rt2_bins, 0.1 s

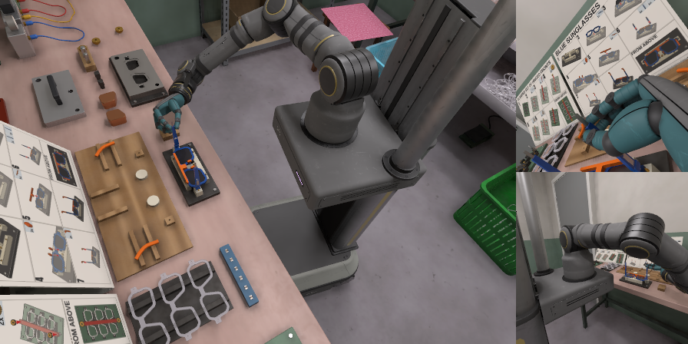R 446 -111 919, -11 99 -1, 99 11 -6, 5, tips 13 29 104, 20 46 106, 6 47 106. Base. Camera 461 498 1580, -23 -52 -82, -95 29 9

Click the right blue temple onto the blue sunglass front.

0 128 128 127 128 127 127 255 128 128 128 128 128 128 128 128 128 128 128 128
